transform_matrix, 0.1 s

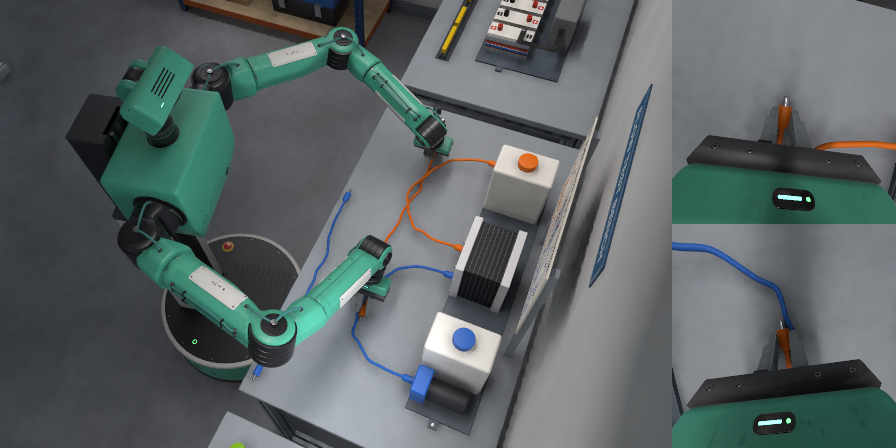R 584 -189 22, -8 -39 -92, -98 20 0, 16. L 702 384 15, 8 38 -92, 98 -20 0, 16. Base. Camera 748 -791 1564, -17 48 -86, 97 22 -7
right matrix: -0.183 -0.980 -0.080 0.584 -0.900 0.199 -0.387 -0.189 0.395 0.001 -0.918 0.022; gripper: 0.016
left matrix: 0.184 0.980 0.079 0.702 0.901 -0.200 0.384 0.384 0.392 0.001 -0.920 0.015; gripper: 0.016
base: 0.000 0.000 0.000

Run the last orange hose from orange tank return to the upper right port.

right matrix: -0.162 -0.985 -0.063 0.590 -0.906 0.174 -0.386 -0.191 0.392 -0.005 -0.920 0.026; gripper: 0.000
left matrix: 0.184 0.980 0.080 0.703 0.901 -0.201 0.384 0.384 0.392 0.002 -0.920 0.015; gripper: 0.000
